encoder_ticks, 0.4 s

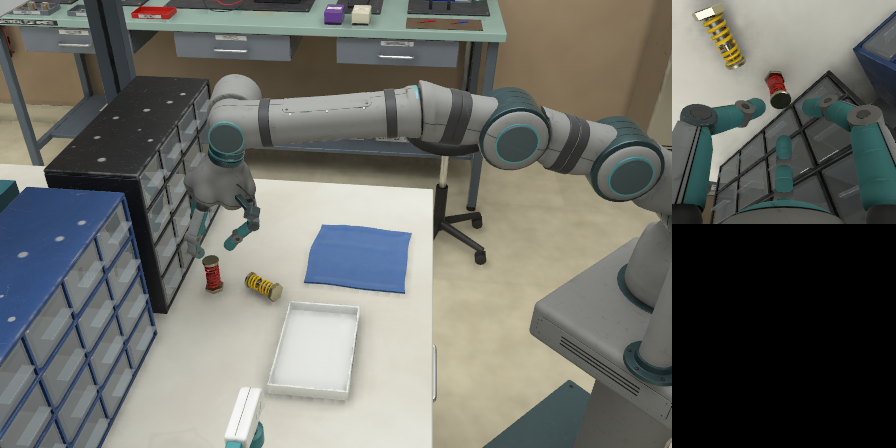R joints -52 60 1 34 -2 70 -7, 590 611 116, 19 19 -96, 48 84 26, 52, tips 0 -36 179, 31 18 179, -31 18 179. Camera -307 1006 818, 65 -50 -57, -61 -79 -1
1454,2732,2055,2429,2027,2849,1968,52,0,-36,179,31,18,179,-31,18,179

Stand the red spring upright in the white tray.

1452,2733,2084,2455,2026,2794,1971,38,0,-28,177,23,13,176,-23,13,176
